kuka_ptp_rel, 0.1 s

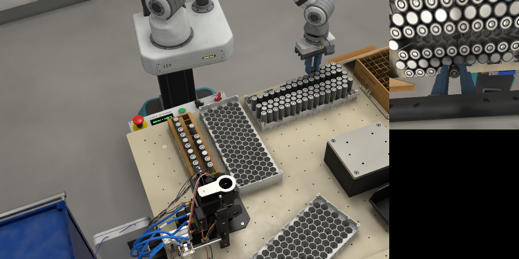R joints -47 32 100 0 48 39, 429 401 81, 0 0 -100, 14 -99 0, 17. Torso joints 430. Camera 1484 -107 1144, -65 6 -76, 21 97 -9

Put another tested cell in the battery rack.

GRIP(32.1)
